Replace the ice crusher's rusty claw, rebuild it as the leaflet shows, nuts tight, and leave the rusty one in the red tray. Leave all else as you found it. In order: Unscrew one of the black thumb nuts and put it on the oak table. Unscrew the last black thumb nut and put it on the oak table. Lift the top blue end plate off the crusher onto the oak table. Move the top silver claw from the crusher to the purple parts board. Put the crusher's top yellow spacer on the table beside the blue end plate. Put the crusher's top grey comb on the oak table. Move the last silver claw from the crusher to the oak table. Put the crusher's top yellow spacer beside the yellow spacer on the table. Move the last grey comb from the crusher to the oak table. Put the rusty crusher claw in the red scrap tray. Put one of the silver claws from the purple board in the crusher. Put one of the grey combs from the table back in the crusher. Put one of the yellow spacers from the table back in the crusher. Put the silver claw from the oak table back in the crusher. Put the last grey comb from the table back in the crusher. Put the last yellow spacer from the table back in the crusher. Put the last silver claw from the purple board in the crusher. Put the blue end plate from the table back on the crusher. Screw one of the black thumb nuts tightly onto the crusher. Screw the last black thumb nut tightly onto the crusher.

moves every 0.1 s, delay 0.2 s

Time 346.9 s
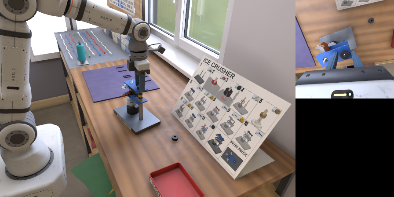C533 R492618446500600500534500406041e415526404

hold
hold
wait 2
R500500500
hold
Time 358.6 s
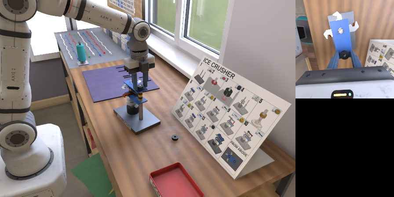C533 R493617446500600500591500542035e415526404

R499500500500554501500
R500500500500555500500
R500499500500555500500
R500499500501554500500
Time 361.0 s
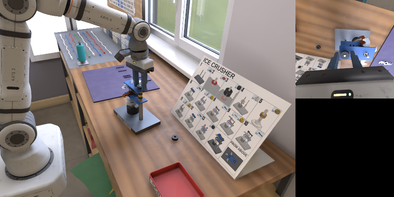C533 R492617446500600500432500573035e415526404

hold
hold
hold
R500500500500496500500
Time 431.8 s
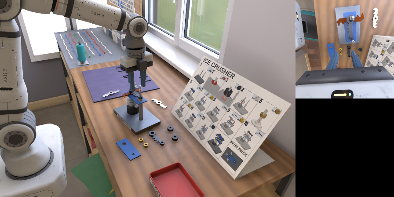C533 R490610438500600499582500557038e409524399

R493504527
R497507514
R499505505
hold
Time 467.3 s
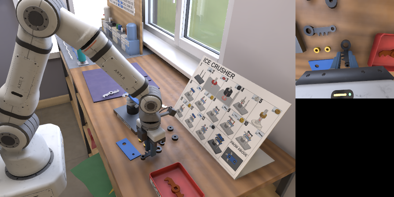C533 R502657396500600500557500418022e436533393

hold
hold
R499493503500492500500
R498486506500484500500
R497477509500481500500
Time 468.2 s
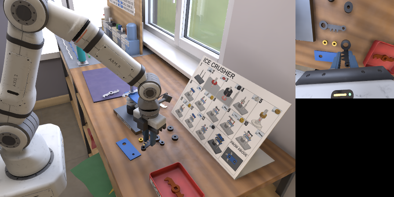C533 R501646400500600500576500435022e427529394

R496467514500482500500
R496467515500482500500
R495467516500482500500
R494469518500482500500
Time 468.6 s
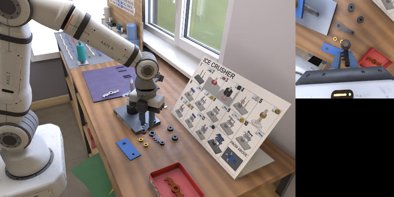C533 R499631406500600500591500459022e418526395

R494472521500482500500
R493475525500481500500
R492478528500481500500
R491482530500482500500
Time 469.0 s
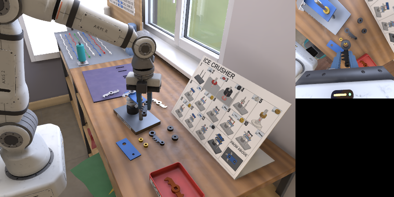C533 R497618414500600500599500485022e411525396

R491486532500482500500
R490490533500482501500
R490494534500482501500
R490498534501482500500
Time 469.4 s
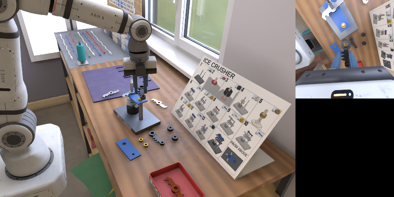C533 R493610427500600499599500514022e408524397

R490499535501481500500
R490499535500481500500
R491502533500483500500
R494506523501489500500
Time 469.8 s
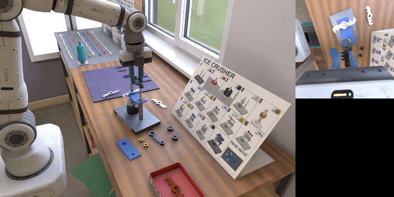C533 R489608442500600500591500541022e409524400

R497509512501494500500
R498506504
R499502501
hold
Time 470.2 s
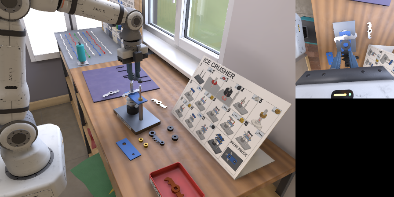C533 R486610452500600500582500557022e410525404

hold
R500503500
R500506500
R500508500
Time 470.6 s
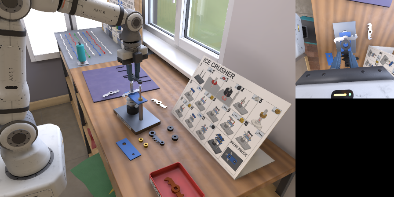C533 R486611453500600500582500557022e411525404

R500509499
R500511500
R500514500
R500517500
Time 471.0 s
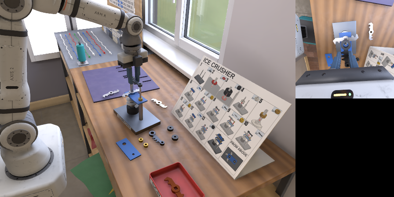C533 R486615453500600500582500557022e411525404

R500519500
R500521500
R500520500
R500515500
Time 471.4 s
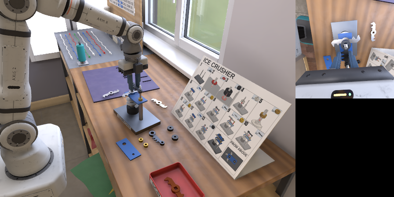C533 R486623453500600500582500557022e414526406

R500510500
R500505500
hold
R500501500
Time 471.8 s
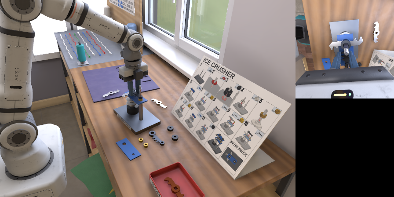C533 R486629453500600500582500557022e416527407

hold
hold
R500500500
R500500500500500500514
R500500500500500500513
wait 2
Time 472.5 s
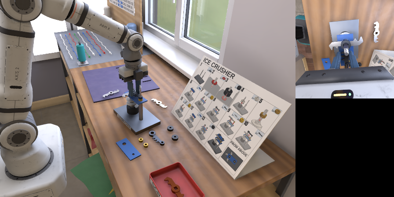C533 R486629453500600500582500557028e416527407

R500498500
R500493500
R500485500
R500473500
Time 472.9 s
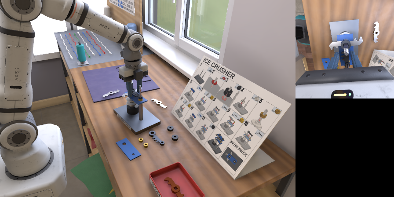C533 R486629453500600500582500557035e416527407

R500465499500500500503
R500463497
R501467492
R505480479500500500497
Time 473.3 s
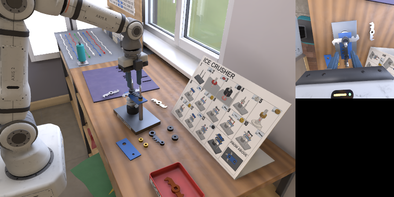C533 R486617452500600500582500557035e413526405

R510494465
R513505455
R514513452
R513523453
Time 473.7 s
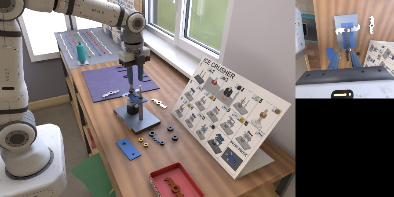C533 R489610441500600500582500557033e409525401

R511532458499500500500
R509541466
R508548473
R507551478
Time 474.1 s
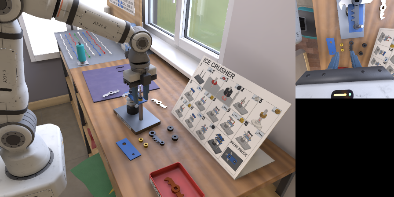C533 R494621422500600501582500557033e411525398

R506551481
R505548483
R504544486
R502533491
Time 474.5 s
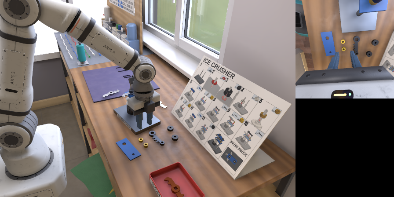C533 R497643413500600500582500557033e422528398

R501520496
R499509499
hold
hold
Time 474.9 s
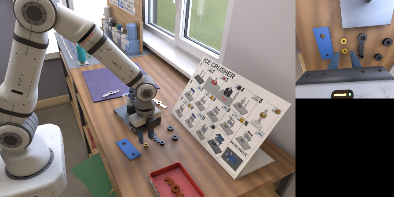C533 R498655409500600500582500557033e431531398

hold
R500506500
R500513500
R501515500
R501512500
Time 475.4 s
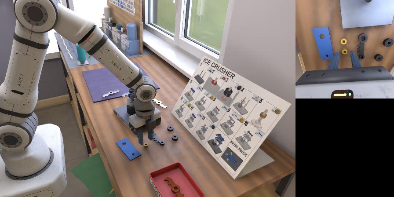C533 R498657409500600500582500557033e432532398

R499507500
hold
hold
R500499500500500500467
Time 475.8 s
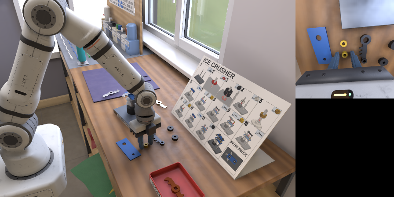C533 R498662409500600500582500557033e436533399

hold
hold
hold
hold
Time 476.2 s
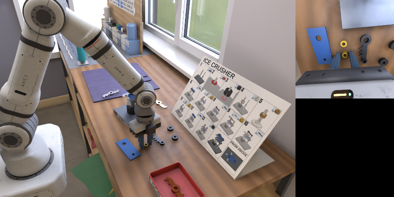C533 R498662409500600500582500557022e436533399

hold
R500499500
R500494500
R500488500
R500484499
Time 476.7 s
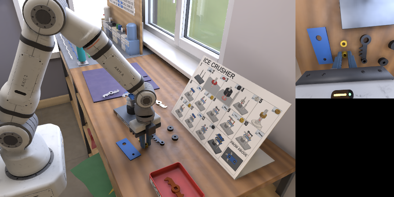C533 R498661409500600500582500557017e436533399

R500484499
R500490500
hold
hold
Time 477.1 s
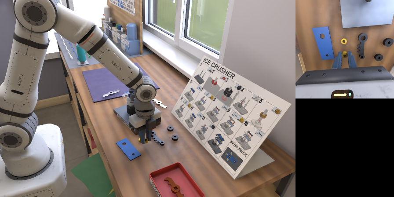C533 R498655409500600500582500557017e432531398

hold
R500494503
R499487506
R498477511
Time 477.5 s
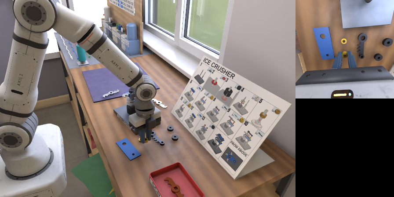C533 R498655409500600500582500557017e431531398

R497469516
R496461520
R496457522
R496455523
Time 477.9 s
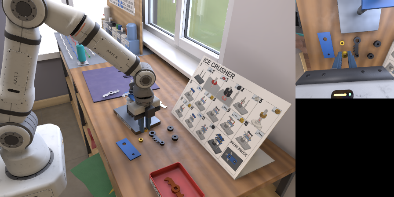C533 R497644415500600500582500557017e425529399

R496456523
R496457525
R496459527
R495463532
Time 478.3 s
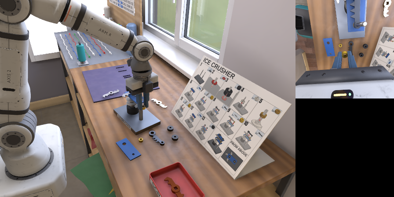C533 R495624425500600500582500557017e415526399

R494470535
R495481533
R496493528
R498503518
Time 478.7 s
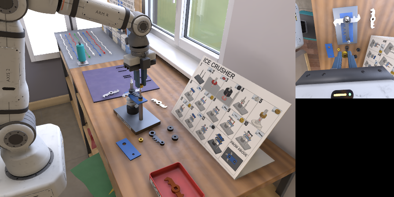C533 R493609439500600499582500557017e411525400

R499509508
R500507502
hold
hold
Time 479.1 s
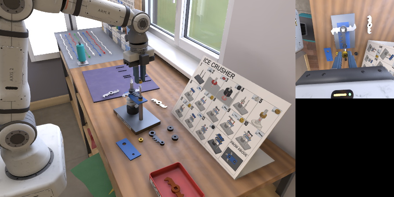C533 R492611446500600500582500557017e413526403

hold
R500503500
R500506500
R500508500
R500508500
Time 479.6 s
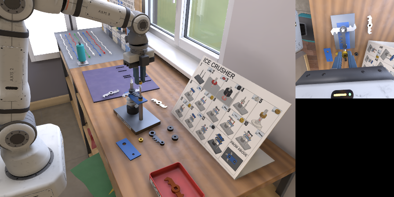C533 R492612446500600500582500557017e413526403

R500509500
R500511500
R500514500
R500517500
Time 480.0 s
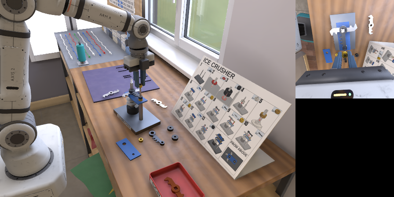C533 R492616446500600500582500557017e414526404

R501519500
R500518500
R500514500
R500509500
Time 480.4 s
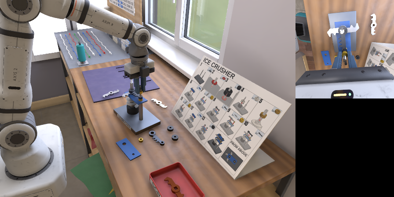C533 R492623446500600500582500557017e417527405

R500504500
R500501500
hold
hold
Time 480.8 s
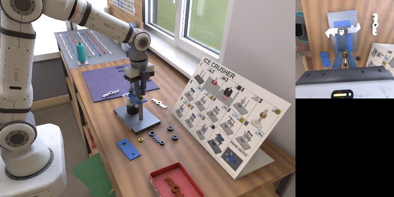C533 R492626446500600500582500557017e418527406

hold
R500500500500500500515
R500500500500500500513
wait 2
R500498500
R500493500
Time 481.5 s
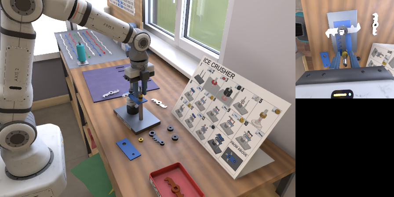C533 R492627446500600500582500557031e418527406

R500485500
R499474499
R500466500500500500513
R503467505
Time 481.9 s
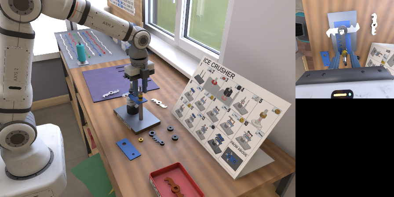C533 R492623446500600500582500557030e417527405

R507474512
R514486525
R521496537
R526506544
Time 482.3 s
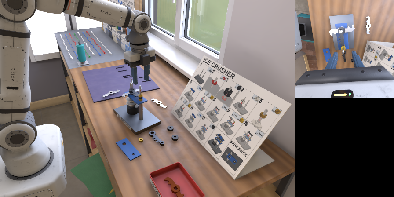C533 R494610448500600500582500557043e415526404

R526513545
R523522541
R521532536501500500500
R517542528
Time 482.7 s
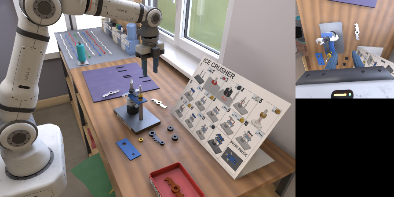C533 R504612466500600499582501557043e428533416

R512549520
R508552514
R506552510
R505550508
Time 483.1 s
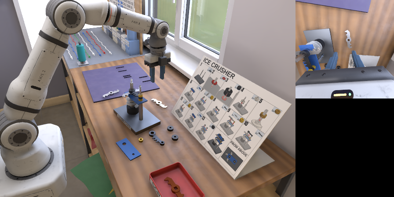C533 R511629479499600499582501557043e439542426

R503545507
R502532504
R501520501
R500509500
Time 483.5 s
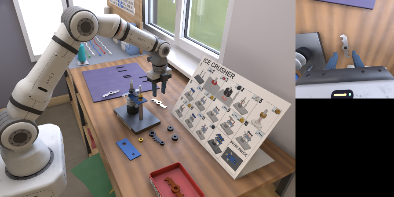C533 R513650482500600500582501557043e446550432

hold
hold
hold
hold
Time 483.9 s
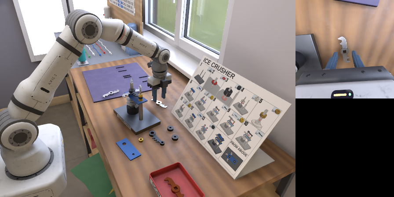C533 R514656483500600500582500557043e448552434

R500506500
R500513500500499500500
R500515500
R500512500
R499507500
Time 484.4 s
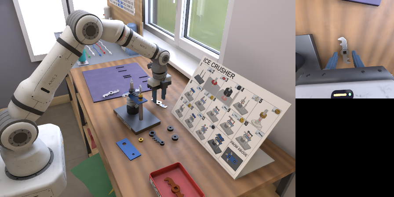C533 R514659483500600500582500557043e449553434

R500502500
hold
R500499500500500500460
R500500500500500500460
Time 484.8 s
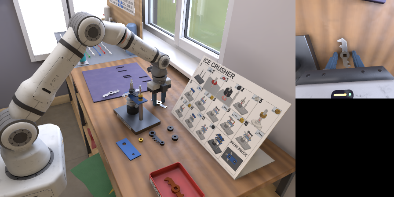C533 R514662483500600500582500558043e450554435

R500500500500500500460
hold
hold
hold
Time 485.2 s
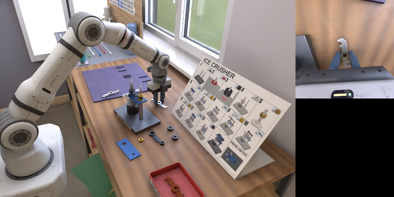C533 R514662483500600500582500558027e450554435

R500499500
R500493500
R500487500
R500483500
R499484499
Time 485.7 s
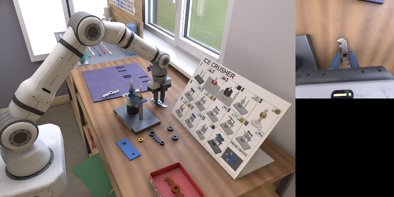C533 R514660483500600500582500558027e450554435

R499490499
R500496500
hold
R500500500
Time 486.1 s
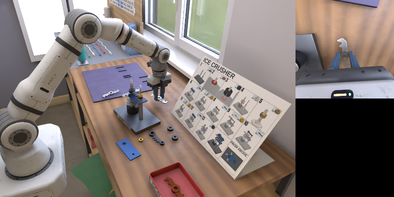C533 R514655483500600500582500558027e448551433

R499498499
R499493499
R498485499
R496472497
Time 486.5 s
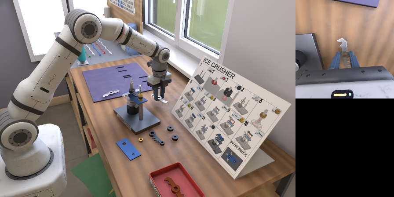C533 R514655483500600500582500558027e448551433

R494460496
R493452495
R492448495
R490448493
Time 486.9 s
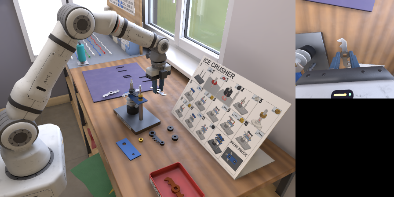C533 R512641481500600500582500558027e444547430

R486450489
R479455484
R472461479
R465472474
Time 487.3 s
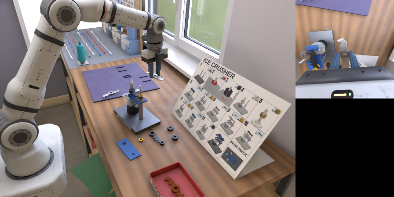C533 R507619478500600500582500558027e435539424

R461483471
R461493471
R465499474
R476506483
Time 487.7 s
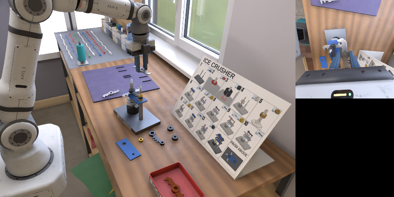C533 R491608466500600500582500558027e420529413

R488509491
R497507497500501500500
R499502499500501500500
hold
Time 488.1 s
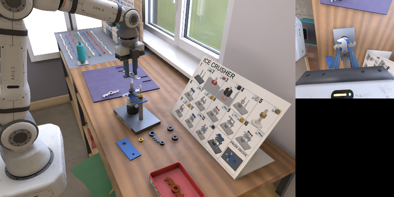C533 R483611460500600500582500558027e411526406

hold
R501503500
R501506500
R500508501
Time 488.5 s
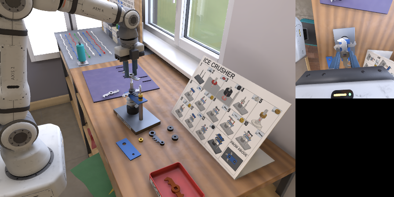C533 R483611460500600500582500557027e411525406

R500508501
R500507500
R500507499
R500508499
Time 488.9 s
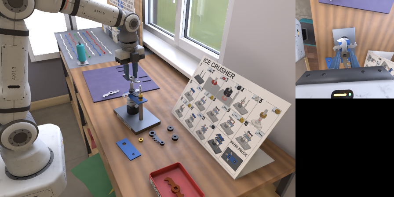C533 R483615460500600500582500557027e412526407

R500508500
R500510500
R500512500
R500515500
